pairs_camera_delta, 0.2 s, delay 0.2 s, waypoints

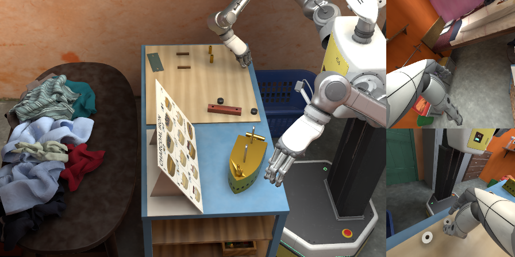R 232 -309 2298, 21 51 83, 64 57 -51, 18, tips 15 27 134, 16 75 136, 7 47 80, -11 43 71. L 238 92 1303, -3 71 71, 72 -48 51, 104, tips 9 10 133, 25 -112 135, 7 -113 135, -11 -113 131. Base. Camera 1446, 3 -71 -71

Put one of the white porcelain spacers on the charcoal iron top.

R: position x=+0 y=+16 z=+14 rotation rx=+0.0 ry=+0.2 rz=+0.2 grip=+3 thumb thumb_x=+0 thumb_y=-2 thumb_z=+0 index index_x=+0 index_y=+2 index_z=+0 middle middle_x=+0 middle_y=+0 middle_z=-1 ring ring_x=+0 ring_y=+0 ring_z=-1 | L: position x=+0 y=+0 z=+0 rotation rx=+0.0 ry=+0.2 rz=+0.2 | base forward=+0 left=+0 turn_left=+0.0
